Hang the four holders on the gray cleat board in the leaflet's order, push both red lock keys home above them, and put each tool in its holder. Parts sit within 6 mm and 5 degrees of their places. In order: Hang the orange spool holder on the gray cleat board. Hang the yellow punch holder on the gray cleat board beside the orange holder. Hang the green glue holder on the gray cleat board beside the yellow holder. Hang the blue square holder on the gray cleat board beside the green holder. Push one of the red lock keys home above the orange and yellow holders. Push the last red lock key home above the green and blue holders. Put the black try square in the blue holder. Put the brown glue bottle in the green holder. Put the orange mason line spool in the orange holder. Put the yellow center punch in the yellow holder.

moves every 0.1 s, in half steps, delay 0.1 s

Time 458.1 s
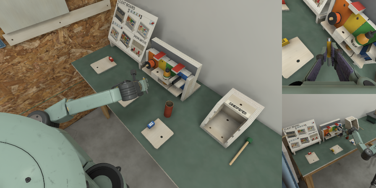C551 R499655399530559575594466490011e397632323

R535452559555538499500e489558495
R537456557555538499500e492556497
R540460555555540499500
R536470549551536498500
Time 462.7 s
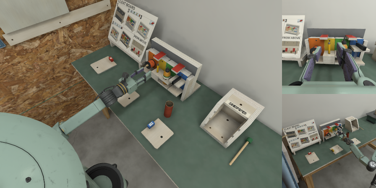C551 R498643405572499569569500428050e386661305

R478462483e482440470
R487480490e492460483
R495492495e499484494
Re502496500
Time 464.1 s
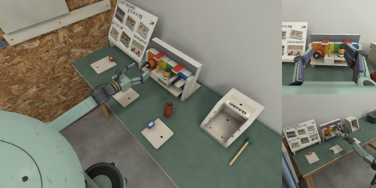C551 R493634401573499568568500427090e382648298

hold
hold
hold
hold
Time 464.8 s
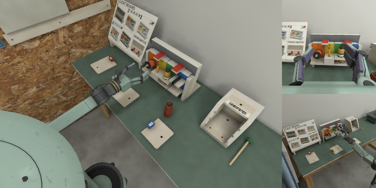C551 R493634401573499568568500427090e382648298

done
